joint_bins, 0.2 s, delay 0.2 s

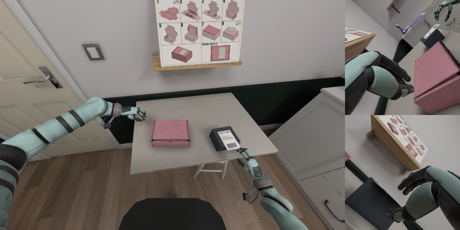R joints -29 34 -4 113 13 21 4, 356 -325 841, 81 15 -57, 56 11 82, 39, tips 12 13 105, 18 65 106, 3 65 105. L joints 48 59 -49 88 140 -52 -55, 517 162 925, 11 -41 -91, -24 88 -42, 6, tips 13 -30 104, 18 -48 105, 3 -49 106. Torso joints 266. Base. Head 0 42. Camera 127 0 1392, 67 0 -74, 0 -100 0

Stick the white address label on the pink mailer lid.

138 126 126 123 129 122 129 124 128 128 128 128 128 128 128 128 128 128 128 128 129 128 128 128 19 128 128 128 128 128 128 128 128 128 128 128 128 128 128 128
